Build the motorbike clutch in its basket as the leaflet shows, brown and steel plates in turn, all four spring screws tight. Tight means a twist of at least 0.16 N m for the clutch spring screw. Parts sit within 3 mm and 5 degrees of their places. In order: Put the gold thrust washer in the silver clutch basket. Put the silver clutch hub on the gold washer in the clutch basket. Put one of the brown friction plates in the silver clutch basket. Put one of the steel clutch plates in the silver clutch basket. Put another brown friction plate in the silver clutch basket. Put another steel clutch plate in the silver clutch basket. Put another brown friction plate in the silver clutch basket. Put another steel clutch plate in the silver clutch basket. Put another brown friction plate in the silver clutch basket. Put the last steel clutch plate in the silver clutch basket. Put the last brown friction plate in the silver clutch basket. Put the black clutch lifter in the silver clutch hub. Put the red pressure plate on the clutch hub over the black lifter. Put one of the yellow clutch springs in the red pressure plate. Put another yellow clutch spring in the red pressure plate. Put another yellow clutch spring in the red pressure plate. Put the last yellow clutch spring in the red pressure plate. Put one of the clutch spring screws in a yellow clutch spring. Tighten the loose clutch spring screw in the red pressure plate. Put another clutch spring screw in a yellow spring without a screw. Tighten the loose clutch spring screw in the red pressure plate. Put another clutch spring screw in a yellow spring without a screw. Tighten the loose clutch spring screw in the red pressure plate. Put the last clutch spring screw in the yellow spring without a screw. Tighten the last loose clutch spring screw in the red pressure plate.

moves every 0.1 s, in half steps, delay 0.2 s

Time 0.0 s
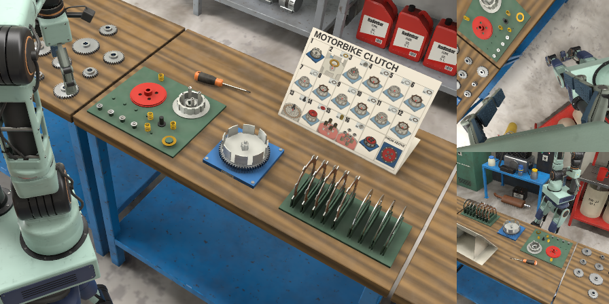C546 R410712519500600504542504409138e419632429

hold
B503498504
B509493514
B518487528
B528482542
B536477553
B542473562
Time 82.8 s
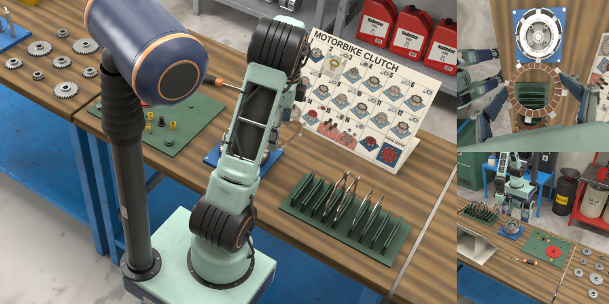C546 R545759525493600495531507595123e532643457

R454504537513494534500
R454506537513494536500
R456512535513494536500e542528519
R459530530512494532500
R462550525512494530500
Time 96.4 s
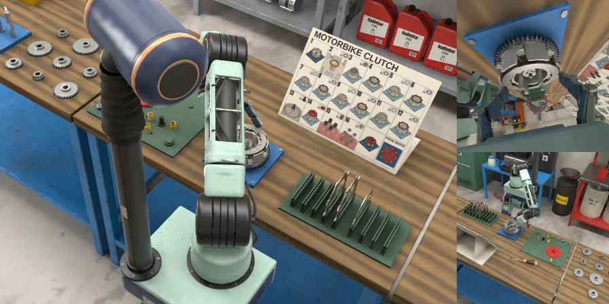C546 R527780540559571462554500584120e506679499

hold
hold
R500500500500500500514
R500500500500500500513
hold
hold
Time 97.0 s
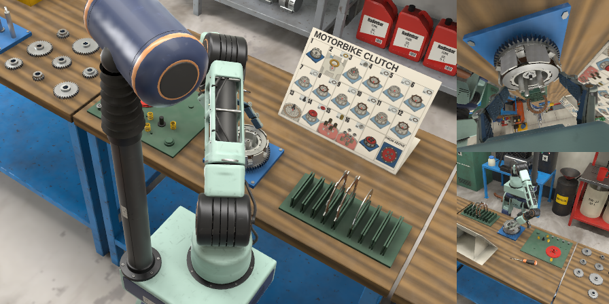C546 R527781540559571462554500584127e506679500

hold
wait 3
R500470500
R502438500
R509418492500500498500
R519420482497502496500
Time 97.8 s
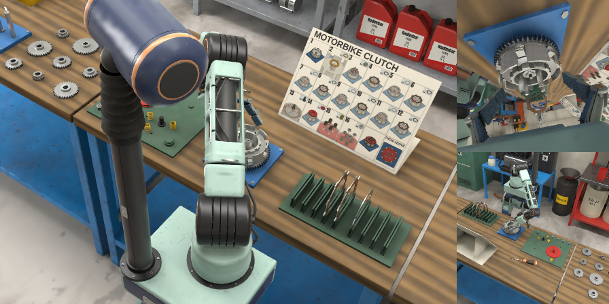C546 R527779540559571462554500584133e506678499

R543442468497502494500
R566466449495500495500
R578486439495500493500
R578498437495500493500
R576502439495500493500
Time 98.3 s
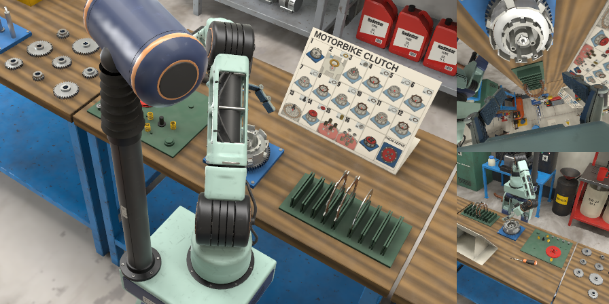C546 R536762533561568461554500584133e510665490

R578502439495502493500
R580502436495502493500
R579504434495500493500
R576502437497500493500
R576504439497500493500
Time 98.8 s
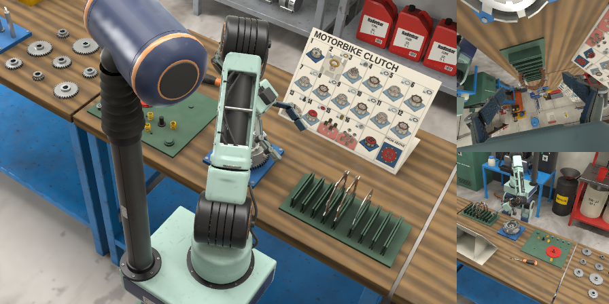C546 R558762515566562457555500584133e517657483

R573514444495500495500
R564526449497500494500
R549542460497500496500
R532554474
R518554486
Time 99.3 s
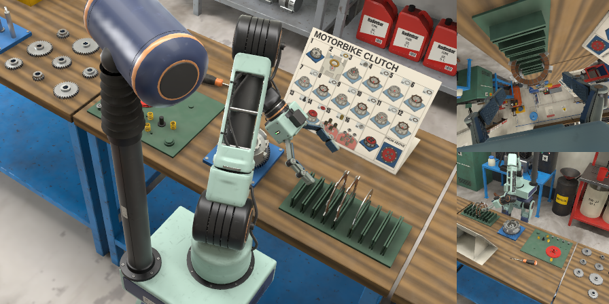C546 R579767498569556455554500584133e524656480

R509546494e514528522
R504530497e513520514
R502514500
hold
hold
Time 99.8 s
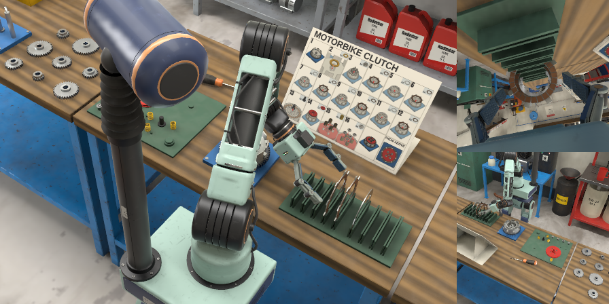C546 R583778495569556454555500584133e527662485

hold
R504514499
R509526496
R513528493
R515522491
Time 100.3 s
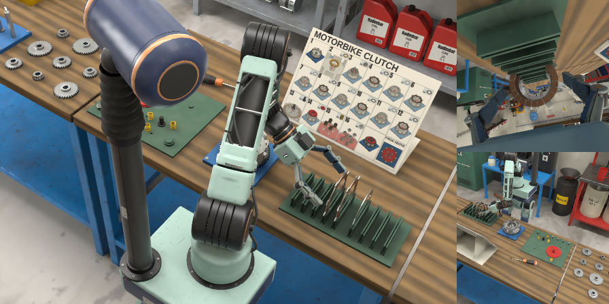C546 R584781495569556455554500584133e528663486

R509514492
hold
hold
hold
R500498500502500500460
R500500500500500500460
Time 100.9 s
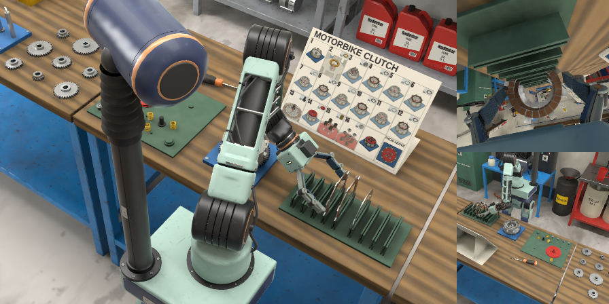C546 R586785493569556455554500584133e529666488

R500500500500500500460
R500500502500500500460
R500500502500500500490
R500500500500500500490
R500500500500500500490
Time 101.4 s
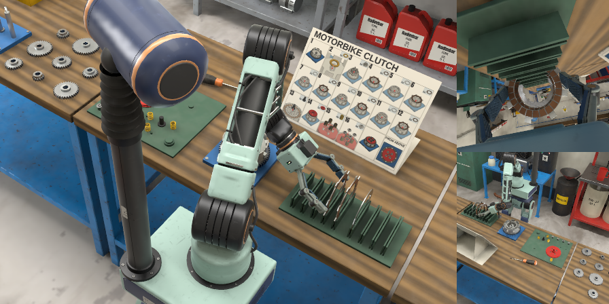C546 R586784493570556455554500584123e529666488

hold
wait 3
R500482500
R500462500
R500454498
R500452500
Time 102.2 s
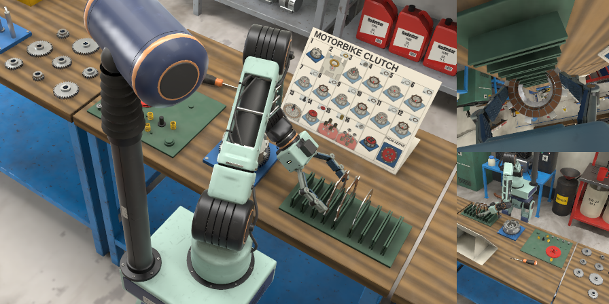C546 R586783493570556455554500584123e529665487

R500442500501500504500
R498430500503498507500
R487430508508496519500
R473440519511494528500
R461462532512494532500
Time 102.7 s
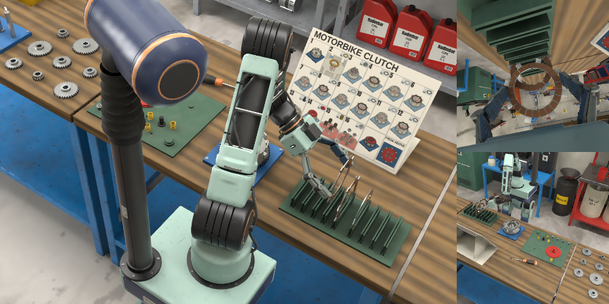C546 R586767493568559457553500585123e527653476

R451484540513494534500
R447496545513494534500
R447500543513494534500
R445502543515494536500
R447502543515494536500
